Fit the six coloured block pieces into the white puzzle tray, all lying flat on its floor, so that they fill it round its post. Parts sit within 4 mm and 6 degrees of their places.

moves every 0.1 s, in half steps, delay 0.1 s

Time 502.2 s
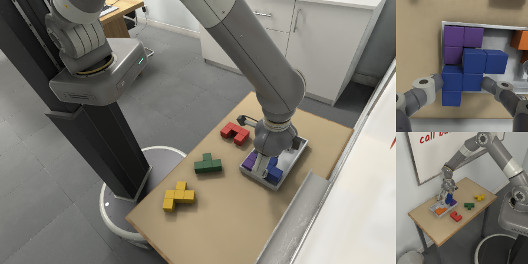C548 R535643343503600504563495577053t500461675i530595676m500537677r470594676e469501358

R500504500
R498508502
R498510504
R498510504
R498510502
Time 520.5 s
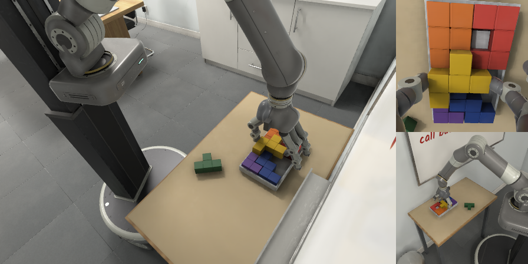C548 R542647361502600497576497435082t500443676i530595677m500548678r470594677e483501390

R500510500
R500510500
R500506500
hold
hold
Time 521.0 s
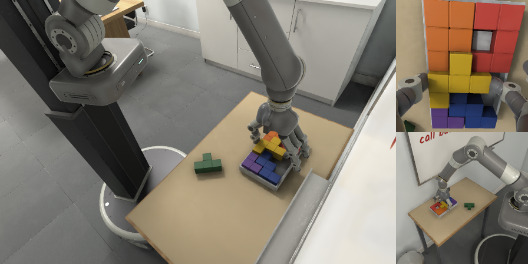C548 R542649361502600497576496435082t500443676i530595677m500548678r470594677e484502389

R500504502t500514499m500480497
R500506504498498498500t500499500m500499500
R500502504t500499500m500501500
R500494502t500497500m500502500
R498482500t500497501m500503500
R496470500500498500500t500492501i500530481m500494500r500530481
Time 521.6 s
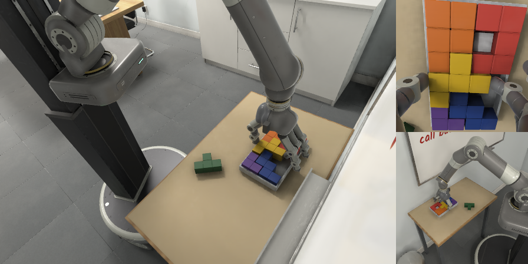C548 R542649362503600497577495436087t500440676i530595677m500551678r470594677e484501390

R490454497500490500500t500503501i500524485m500479497r500525485
R480450496500478502500t500492499i500525482m500497500r500525482
R466466495500458502500t500502499
R455488492502440500500t500501499
R441498491502424502500t500509499i500503498
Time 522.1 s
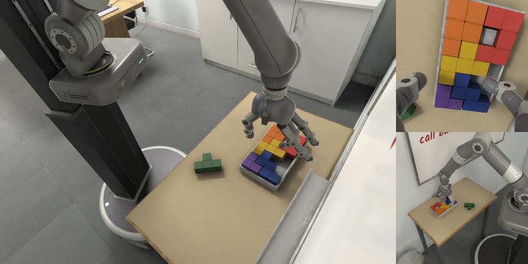C548 R536639361504600497590495458088t500434677i530623658m500545678r470619662e475492386

R429500490500414502500t500513499
R422500491500410500500t500508500i500499502m500490499r500504496
R422500491502408502500t500515500i500493506m500476496r500501499
R425500489502410502500t500505500i500499500m500502500r500506495
R427502490500410502500i500502498
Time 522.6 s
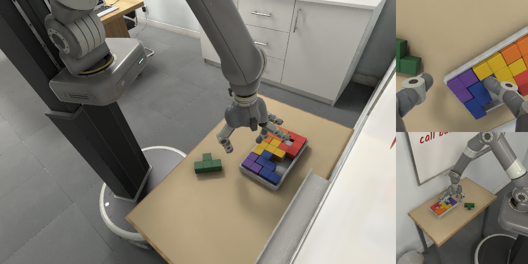C548 R516639359504600501591496541062t500449676i530621661m500534676r470618663e461485372

R429500490500410502500i500503497r500508493
R429500490502410502500i500503497r500503497
R430500492502414502500i500505496
R436502492500420502500i500508493
R448506496500434500500
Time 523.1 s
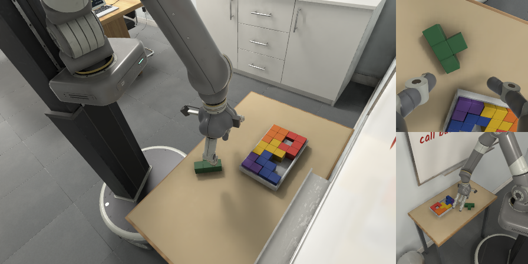C548 R495639357501600504527496596075t500450676i530619662m500548678r470624657e447482362

R462510497500452500500i500504496
R478514496500472502500
R490518499500488502500
R496514500
R500506498
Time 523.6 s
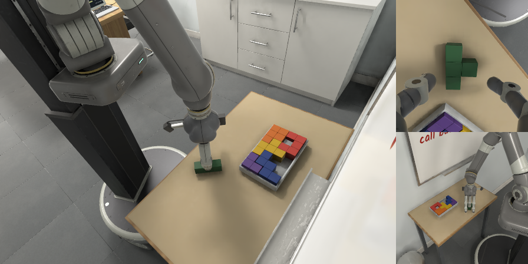C548 R488642356500600504494496600075t500450676i530625657m500548678r470624657e446483358

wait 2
R500500500
hold
R500502502
R500508502
R500518502
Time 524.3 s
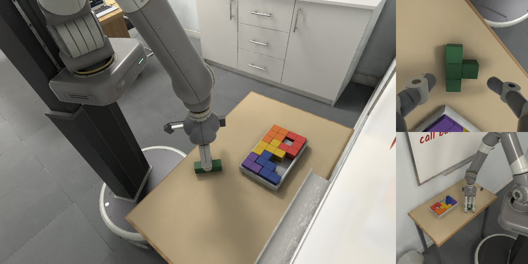C548 R488643356500600503495497600075t500450676i530625657m500548678r470624657e447484358

R500530504
R500538504
R500534502
R500522500t500504500m500496500
R498512500t500512500m500488500
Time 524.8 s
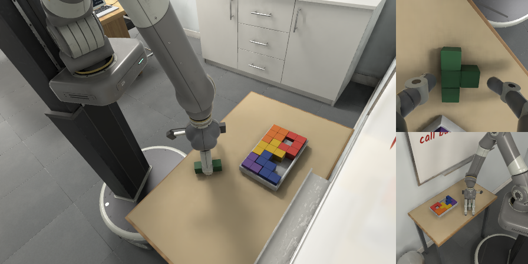C548 R488652357499600504495496600075t500450676i530625657m500548678r470624657e454490356

hold
R500504500t500512500m500488500
Rt500506499i500498502m500492499r500499501
R500504500t500513497i500494505m500479495r500493506
R500502500t500522494i500493506m500466489
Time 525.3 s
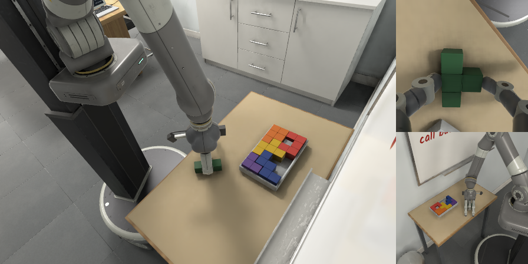C548 R488653357500600503495497600055t500460676i530624657m500538678r470624657e455490356

R500494500t500523493i500492506m500464487r500492506
R500484500t500525493i500492506m500462487r500492506
R500466500i500492506r500492506e477474512
R500450500i500492505r500492505
R500450502i500492505r500492505
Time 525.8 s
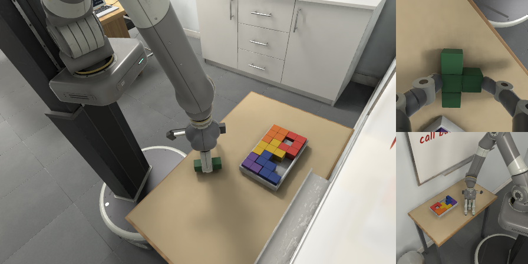C548 R488648357500600503495497600053t500461675i530613666m500537678r470612667e450485359

R502460500i500492505r500492505
R502478500i500492505r500492505
Ri500492505r500492505
Ri500491504r500493503
hold
